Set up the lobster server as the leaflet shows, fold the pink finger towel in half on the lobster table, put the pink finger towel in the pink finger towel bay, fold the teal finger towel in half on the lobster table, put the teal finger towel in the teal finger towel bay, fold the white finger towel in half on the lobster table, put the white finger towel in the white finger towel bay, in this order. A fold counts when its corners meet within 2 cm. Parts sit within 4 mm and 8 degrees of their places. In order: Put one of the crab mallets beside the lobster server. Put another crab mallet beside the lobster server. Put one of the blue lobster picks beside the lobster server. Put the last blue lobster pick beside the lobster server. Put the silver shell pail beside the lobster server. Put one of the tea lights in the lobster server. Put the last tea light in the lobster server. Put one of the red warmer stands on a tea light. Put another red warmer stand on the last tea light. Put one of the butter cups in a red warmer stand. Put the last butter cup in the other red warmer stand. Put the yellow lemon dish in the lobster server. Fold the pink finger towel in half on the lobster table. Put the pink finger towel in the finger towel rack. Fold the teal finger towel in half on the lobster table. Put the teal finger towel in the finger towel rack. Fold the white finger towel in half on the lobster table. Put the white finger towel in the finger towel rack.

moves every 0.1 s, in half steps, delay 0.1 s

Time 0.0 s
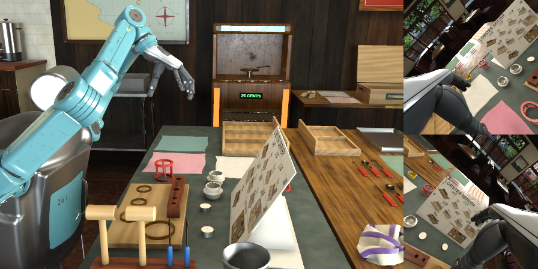C517 R478551515500600500599500483096t515488623i521606624m504606625e429548467 L467564620500600500401500516096t515512623i521394624m504394625e399567648

hold
E490498
E466493
E432486
E402480
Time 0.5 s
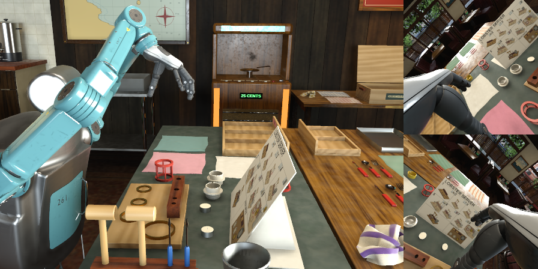C517 R478551515500600500599500483096t515488623i521606624m504606625e429548467 L467564620500600500401500516096t515512623i521394624m504394625e399567648

E383477
E381477
E397480
E428485
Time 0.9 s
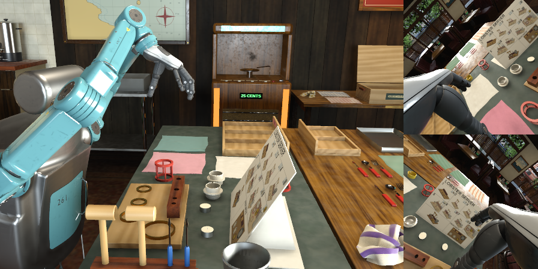C517 R478551515500600500599500483096t515488623i521606624m504606625e429548467 L467564620500600500401500516096t515512623i521394624m504394625e399567648

hold
hold
hold
hold
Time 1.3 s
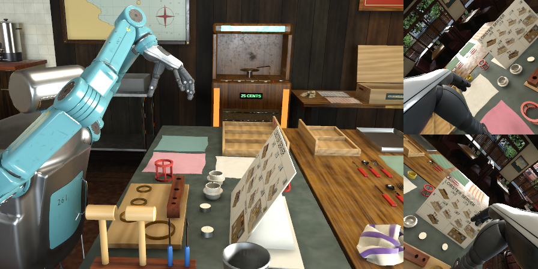C517 R478551515500600500599500483096t515488623i521606624m504606625e429548467 L467564620500600500401500516096t515512623i521394624m504394625e399567648

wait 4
R500502500 L500502500
Re503496493 Le499498506
Re503492491 Le497494507
R500500500e505490489 L500500500e497494509
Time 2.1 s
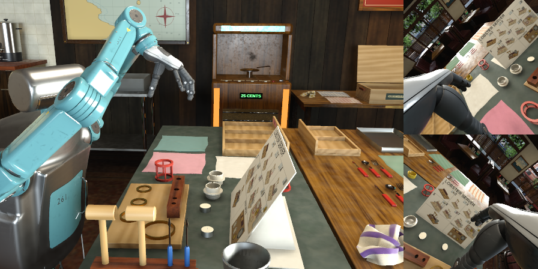C517 R478551515500600500599500483096t515488623i521606624m504606625e429547466 L467564620500600500401500516096t515512623i521394624m504394625e399566649

Re505490487 Le500494510
Re504488485 Le498494511
R502504499e504486485 Le498494511
Re504486485 L500502500e498494511
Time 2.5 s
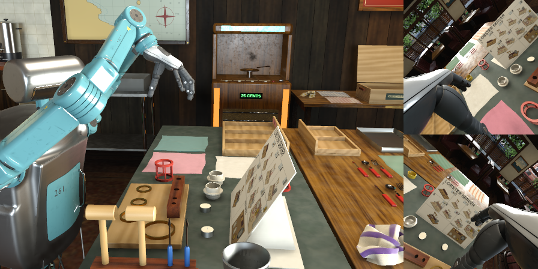C517 R478551515500600500599500483096t515488623i521606624m504606625e430544463 L467564620500600500401500516096t515512623i521394624m504394625e399565651

Re503484486 Le498494511
Re501484487 Le500496510
R500500500e502484489 Le501498509
Re502484489 Le504498509
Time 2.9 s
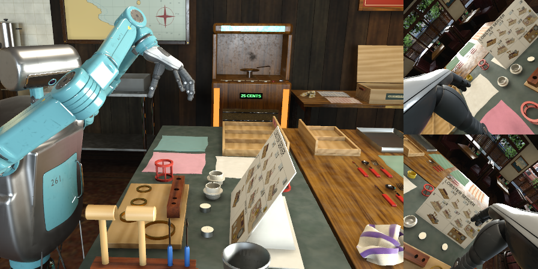C517 R478551514500600500599500483096t515488623i521606624m504606625e431541460 L467564620500600500401500516096t515512623i521394624m504394625e398564653

Re501480487 Le506500508
Re498480487 Le512506506
R500500500e499482488 L500500500e514508503
Re500482490 Le514512500
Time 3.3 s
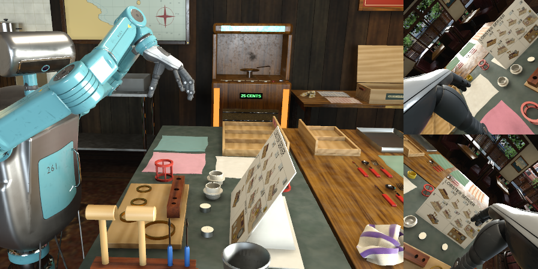C517 R478551514500600500599500483096t515488623i521606624m504606625e431537458 L467564620500600500401500516096t515512623i521394624m504394625e400565654

Re498480489 Le518514498
Re498482489 Le518516495
Re499484491 L500500500e513512494
Re498486494 L500498500e508506494
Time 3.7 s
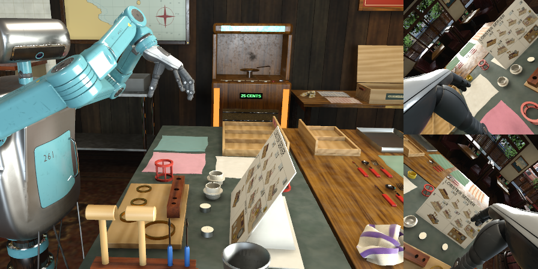C517 R478551515500600500599500483096t515488623i521606624m504606625e430533456 L467564620500600500401500516096t515512623i521394624m504394625e404568653

R500498500e499490496 Le504504495
Re499492498
hold
hold
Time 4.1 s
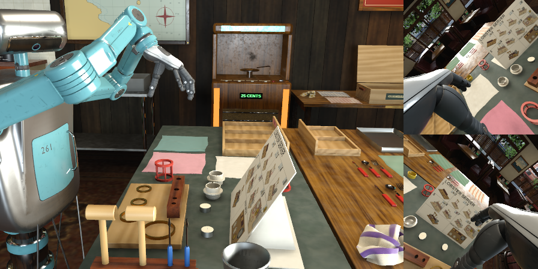C517 R478551515500600500599500483096t515488623i521606624m504606625e430531455 L467564620500600500401500516096t515512623i521394624m504394625e404569653

hold
hold
hold
R499498498
R497500495 L501500494 B500501502
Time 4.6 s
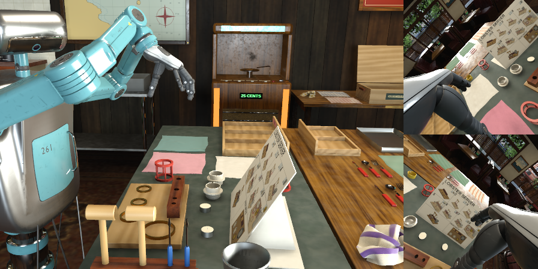C517 R478551514500600500599500483096t515488623i521606624m504606625e430531455 L467564620500600500401500516096t515512623i521394624m504394625e404569653

R496500491500502500500 L502500492500502500500 B501502504
R497500488 L502498489 B502502505
R494500485500502500500 L506500484500502500500 B502503506
R493500478500504500500 L505500479500504500500 B502504507
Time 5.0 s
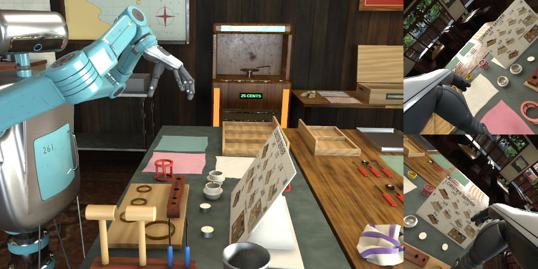C517 R478551514500600500599500484096t515488623i521606624m504606625e432531454 L467564620500600500401500516096t515512623i521394624m504394625e402566655

R492498477500504500500 L504498478 B502504509
R491498475500504500500 L506498477500504500500 B503504510
R489500472500504500500 L508500471500506500500 B503505511
R489500467500506500500 L507500470499506498500 B503505512
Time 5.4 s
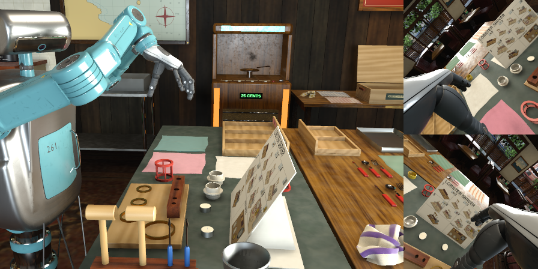C517 R478551514500600501599500483096t515488623i521606624m504606625e435532454 L467564620500600501401500516096t515512623i521394624m504394625e395556659

R489500467500506500500 L507500470497504499500 B504506512
R489500467498506501500 L509500469498506501500 B504506512
R489500467498506501500 L511500468500506500500 B503506512
R488500468500504500500 L510498469499506498500 B503505512
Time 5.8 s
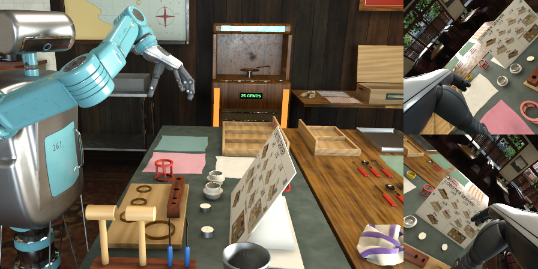C517 R478551514500600500599500483096t515488623i521606624m504606625e439533453 L467564620499600501401499517096t515512623i521394624m504394625e387542661

R487498468500504500500 L506498471 B504505512
R490500469501506502500 L507500471499504498500 B504505512
R492500473 L507500471500506500500 B503505511
R491500475500504500500 L506500474500506500500 B502505510
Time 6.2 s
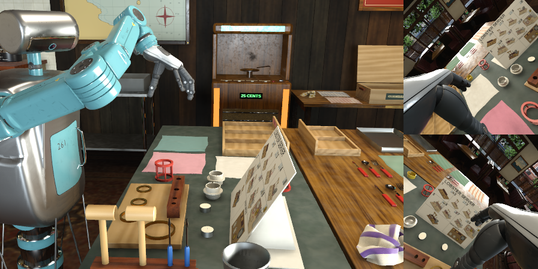C517 R478551514500600501599500483096t515488623i521606624m504606625e442534453 L468564619500600500401500516096t515512623i521394624m504394625e385535662

R490500476500504500500 L504498478 B502505509
R492500480500504500500 L504500482498502501500 B502504508
R495500485 L506500486500502500500 B502503506
R497500486498502501500 L504500489500502500500 B502502505
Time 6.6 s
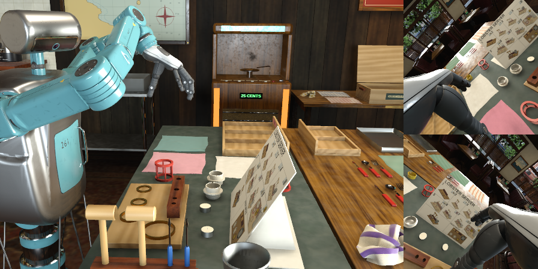C517 R478551515500600501599500483096t515488623i521606624m504606625e444534453 L467564620500600500401500516096t515512623i521394624m504394625e384531663

R497500490 L500500491 B501501503
R497498495 L502500495 B500500502
hold
hold
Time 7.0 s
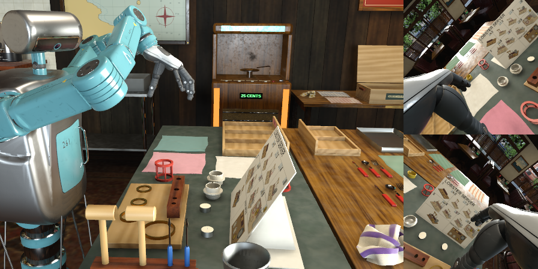C517 R477551514500600500599500483096t515488623i521606624m504606625e445534453 L467564619500600500401500516096t515512623i521394624m504394625e384530663

hold
hold
R497502493500496500500t500505501i500495501m500494500
R493504486500490500500t500511501i500489501m500489500e491496476
R491508476500484500500t500511501i500488501m500488500e481492456
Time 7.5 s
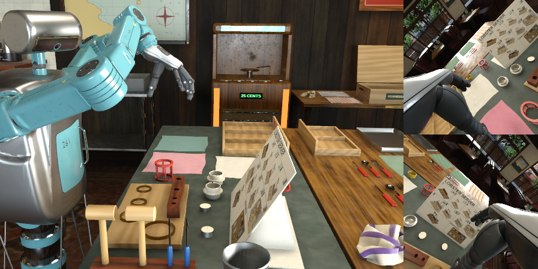C517 R477551513500600500599500486096t515491624i521602625m504603625e444534450 L467564620500600500401500516096t515512623i521394624m504394625e384530663

R488510470500478500500t500513500i500488500m500488500e478500444
R484514461500474500500t500511500i500489500m500488500e476512436
R481516456500470500500t500509500i500495500m500497500
R479516452501466502500t500502500i500500499m500499500
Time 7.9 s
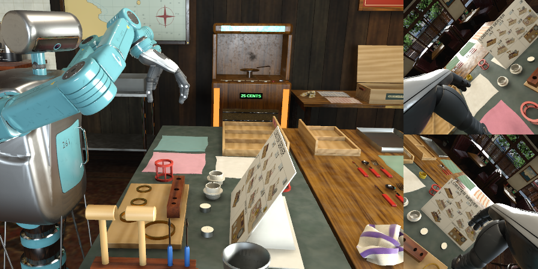C517 R474553506500600500600500502065t515506624i521586626m504587625e439536437 L467564619500600500401500516096t515512623i521394624m504394625e384530663

R479518452501466502500t500503500i500498500m500498500
R479518452500466500500t501516499i500489500m500492500
R480518454500466500500t500501500i500498500m500498500
R482516453500466500500m500499500
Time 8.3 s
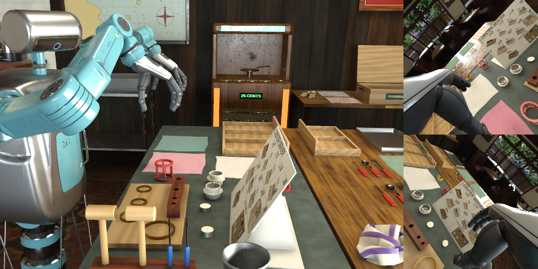C517 R469557496501600500596499528050t516516624i521580626m504583625e432544424 L467564619500600500401500516096t515512623i521394624m504394625e384530663

R481516451501466502500
R479516452499466503500
R479518452498468501500
R480518454500468500500
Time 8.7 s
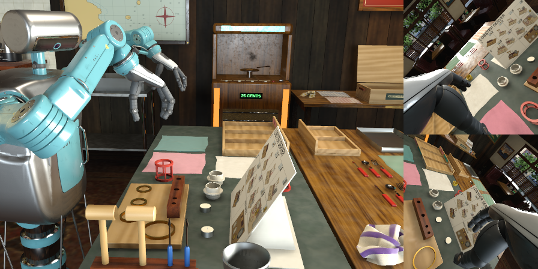C517 R465561486500600500586500551059t515510624i521584625m504584625e423551414 L467564619500600500401500516096t515512623i521394624m504394625e384530663

R480518454501466502500
R479518452501466502500
R481516451500466500500
R481516451500466500500
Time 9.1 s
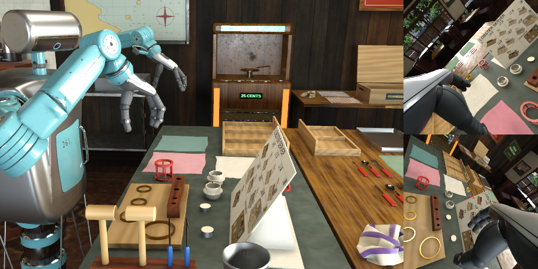C517 R461565476500600501571500570059t515510624i521584625m504584625e412556406 L467564619500600500401500516096t515512623i521394624m504394625e384530663

R479518452498466501500
R479518452498466501500
R479516452500466500500
R479518452500466500500
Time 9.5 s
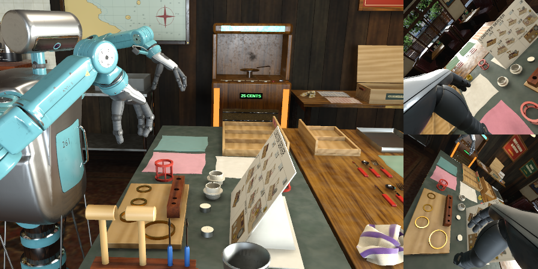C517 R456568465500600500551500586059t515510624i521584625m504584625e402559402 L467564619500600500401500516096t515512623i521394624m504394625e384530663

R479518452498466501500
R480518454498466501500
R480518454500466500500
R479518452501466502500
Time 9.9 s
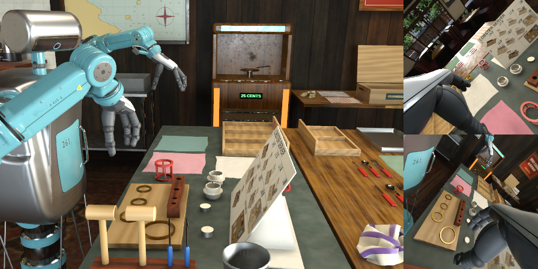C517 R452572455500600500528500596059t515510624i521584625m504584625e395560400 L467564619500600500401500516096t515512623i521394624m504394625e384530663

R478524450498468501500
R478544455498474501500
R476564460498480501500
R480570472498488501500
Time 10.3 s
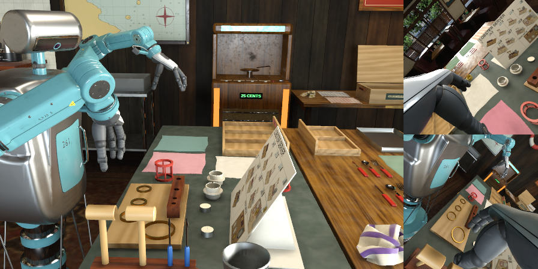C517 R447580445500600500507500600059t515510624i521584625m504584625e388559398 L467564619500600500401500516096t515512623i521394624m504394625e384530663

R483564484
R487556491
R489546492500500500500
R492534493
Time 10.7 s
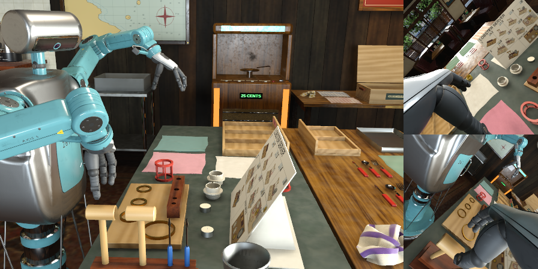C517 R444593442499600500503500600059t515510624i521584625m504584625e381558398 L467564619500600500401500516096t515512623i521394624m504394625e384530663

R493524495
R496514497
hold
hold
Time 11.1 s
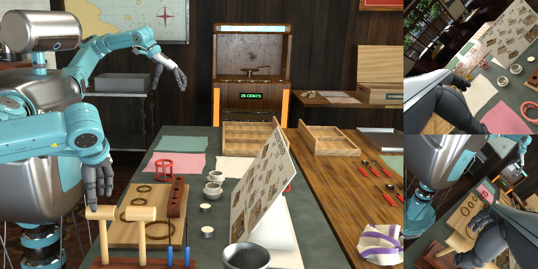C517 R443597441499600500503500600059t515510624i521584625m504584625e379557398 L467564619500600500401500516096t515512623i521394624m504394625e384530663

hold
R500506500
R503514501
R504524500
R504530500
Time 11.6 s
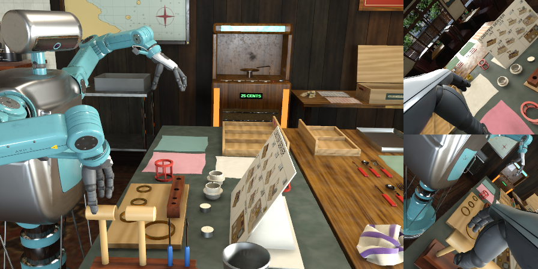C517 R443599441499600500503500600059t515510624i521584625m504584625e379557398 L467564619500600500401500516096t515512623i521394624m504394625e384530663

R502526499500502500500
R500518500
R500510500
hold
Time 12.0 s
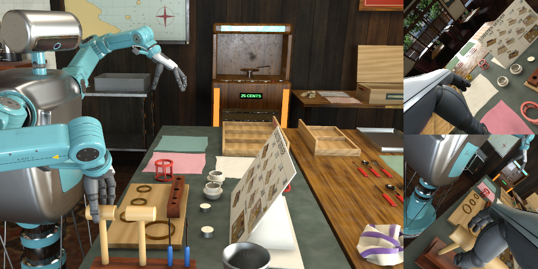C517 R444604441499600500504500600059t515510624i521584625m504584625e379557398 L467564619500600500401500516096t515512623i521394624m504394625e384530663

hold
hold
R500502500t500505500i500495500m500495500
hold
Rt500505500i500495500m500495500
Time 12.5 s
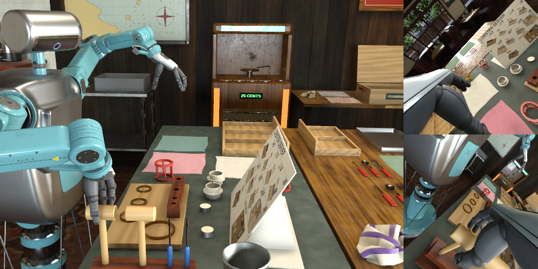C517 R444605441499600500504500600052t515513624i521581625m504580625e379558398 L467564619500600500401500516096t515512623i521394624m504394625e384530663

Rt500504500i500495500m500495500
Rt500504500i500495500m500495500
Rt500504500i500495500m500495500
Rt500504500i500495500m500495500
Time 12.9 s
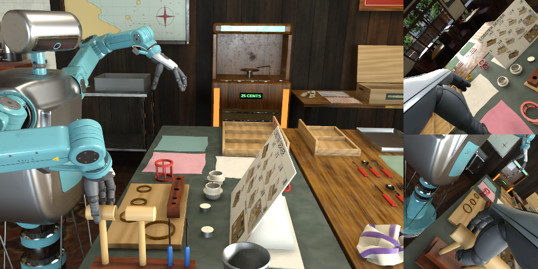C517 R444605441499600500504500600042t515517625i521575625m504574625e379557398 L467564619500600500401500516096t515512623i521394624m504394625e384530663

Rt500504500i500496500m500495500
Rt500504500i500496500m500495500
Rt500504500i500496500m500495500
Rt500505500i500496500m500495500
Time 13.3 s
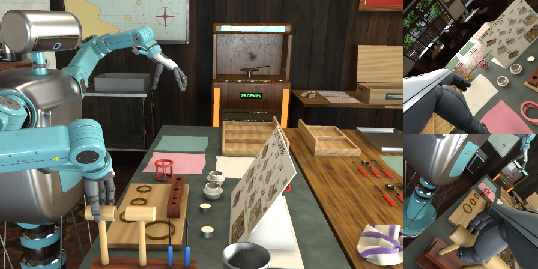C517 R444605441499600500504500600032t516522625i521570625m504569626e379557398 L467564619500600500401500516096t515512623i521394624m504394625e384530663

Rt499500500i500496500m500499500
Rt500502499i500501500m500499499
Rt500512497i500495498m500496498
Rt502522495i500489497m500493498
